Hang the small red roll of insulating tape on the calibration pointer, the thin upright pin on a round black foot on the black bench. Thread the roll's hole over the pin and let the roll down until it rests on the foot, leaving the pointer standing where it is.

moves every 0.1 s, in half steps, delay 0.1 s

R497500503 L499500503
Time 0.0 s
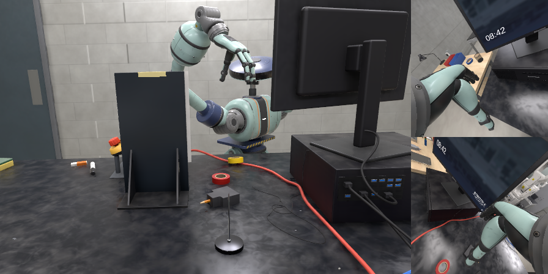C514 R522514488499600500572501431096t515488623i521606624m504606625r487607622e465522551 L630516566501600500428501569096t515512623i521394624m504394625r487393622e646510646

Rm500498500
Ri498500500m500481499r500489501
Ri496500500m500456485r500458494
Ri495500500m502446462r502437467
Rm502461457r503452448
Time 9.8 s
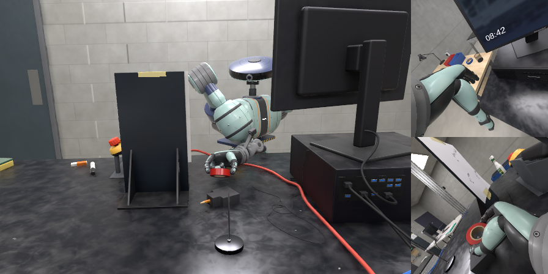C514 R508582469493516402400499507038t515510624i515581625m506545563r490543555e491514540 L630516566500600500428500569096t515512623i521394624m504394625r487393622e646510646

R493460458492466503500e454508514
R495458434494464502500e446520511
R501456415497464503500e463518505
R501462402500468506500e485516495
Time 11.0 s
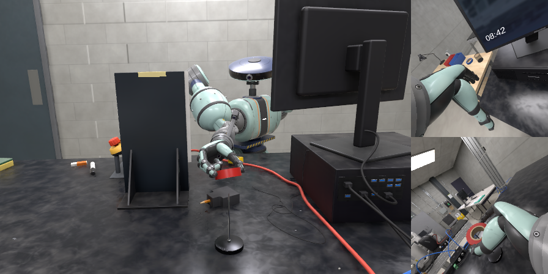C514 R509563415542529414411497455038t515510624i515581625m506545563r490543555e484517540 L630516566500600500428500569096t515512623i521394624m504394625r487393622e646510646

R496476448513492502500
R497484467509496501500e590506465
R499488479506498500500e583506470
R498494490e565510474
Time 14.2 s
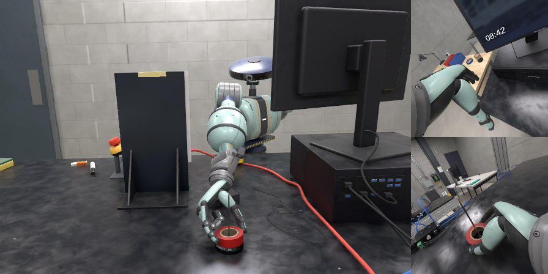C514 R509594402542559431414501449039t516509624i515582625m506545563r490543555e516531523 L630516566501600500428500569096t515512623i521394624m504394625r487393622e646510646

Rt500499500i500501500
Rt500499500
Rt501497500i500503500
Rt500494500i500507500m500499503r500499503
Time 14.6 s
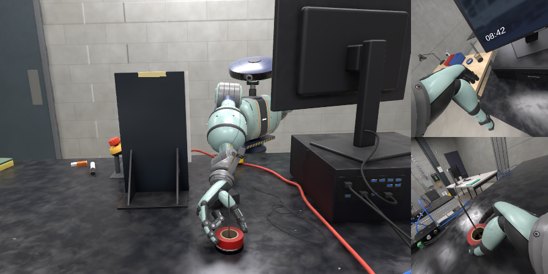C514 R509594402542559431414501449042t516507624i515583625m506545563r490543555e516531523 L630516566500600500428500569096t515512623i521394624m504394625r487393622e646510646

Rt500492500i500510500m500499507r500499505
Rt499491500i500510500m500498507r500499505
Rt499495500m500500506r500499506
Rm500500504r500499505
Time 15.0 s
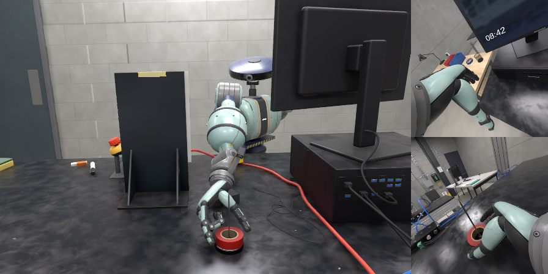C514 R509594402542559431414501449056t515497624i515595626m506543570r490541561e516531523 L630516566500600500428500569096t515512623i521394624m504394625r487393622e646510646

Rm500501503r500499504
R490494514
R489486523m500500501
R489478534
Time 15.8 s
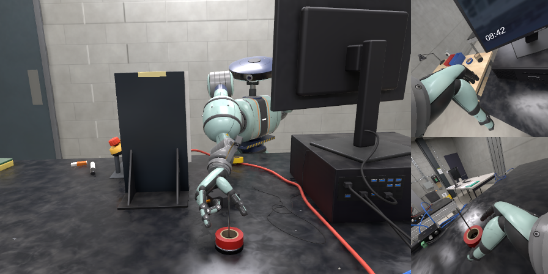C514 R508588413541559430413501450058t515497624i515596625m506543574r490540566e509521529 L630516566500600500428500569096t515512623i521394624m504394625r487393622e646510646

R495480568e483468530
R496484553500500500500e500478519
R497488537e514488510
R499490520e523496498
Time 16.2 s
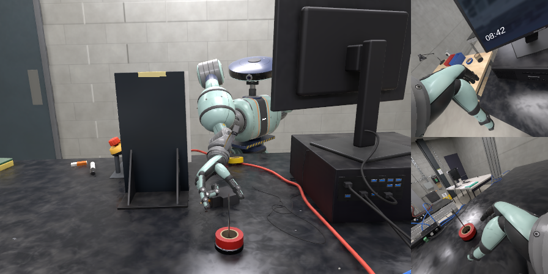C514 R508584425541559430414501450058t515497624i515596625m506543574r490540566e500511539 L630516566501600500428500569096t515512623i521394624m504394625r487393622e646510646

Re526504489
hold
hold
hold
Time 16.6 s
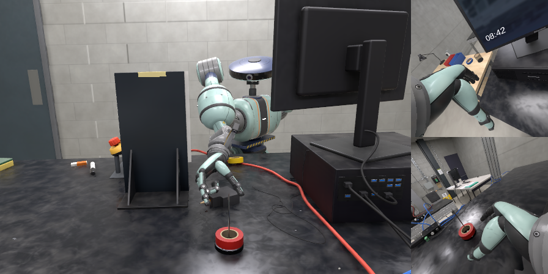C514 R508584426541559430414501450058t515497624i515596625m506543574r490540566e500510541 L630516566501600500428500569096t515512623i521394624m504394625r487393622e646510646

hold
hold
hold
hold
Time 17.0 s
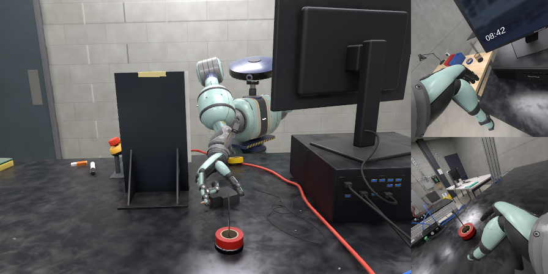C514 R508584426541559430414501450058t515497624i515596625m506543574r490540566e500510541 L630516566500600500428500569096t515512623i521394624m504394625r487393622e646510646

hold
hold
hold
hold
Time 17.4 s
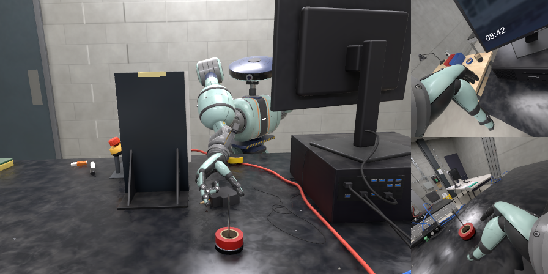C514 R508584426541559430414501450058t515497624i515596625m506543574r490540566e500510541 L630516566500600500428500569096t515512623i521394624m504394625r487393622e646510646

done
